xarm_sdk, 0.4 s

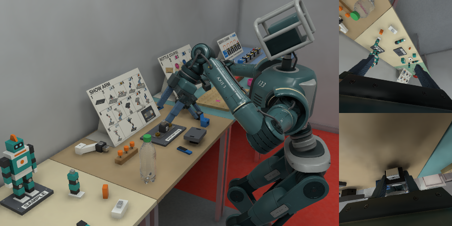R 410 -365 21, -65 27 -71, -39 -92 0, 44. L 441 443 405, 52 24 -82, -42 91 0, 110. Base. Camera 245 1434 861, 16 -89 -42, -98 -18 0
right.set_servo_cartesian([409.7, -365.0, 21.2, 179.8, 44.9, -22.8])
right.set_gripper_position(338)
left.set_servo_cartesian([441.2, 442.5, 404.9, 179.9, 34.8, -155.5])
left.set_gripper_position(850)
base.move(0.0, 0.0, 0.0)

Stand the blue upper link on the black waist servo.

right.set_servo_cartesian([409.7, -365.0, 30.7, 179.8, 44.9, -22.8])
right.set_gripper_position(261)
left.set_servo_cartesian([441.0, 442.5, 405.0, 179.9, 34.8, -155.5])
base.move(-0.1, 0.0, 0.0)
